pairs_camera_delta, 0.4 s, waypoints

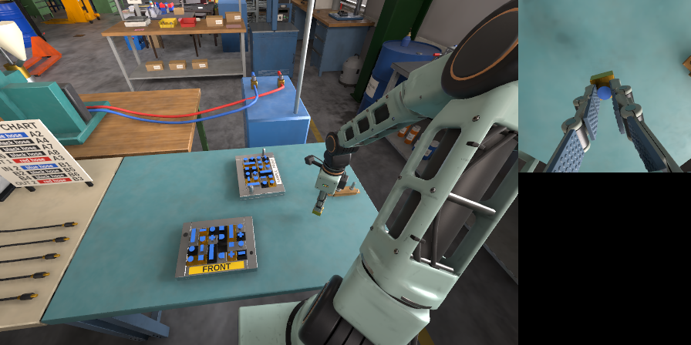R 220 116 745, 0 70 71, 50 -62 61, 17. Base. Camera 703, 0 -69 -72

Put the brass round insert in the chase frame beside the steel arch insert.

position x=-67 y=+11 z=-28 rotation rx=+0.0 ry=+7.5 rz=+7.2 grip=-9 | base forward=+0 left=+0 turn_left=+0.0
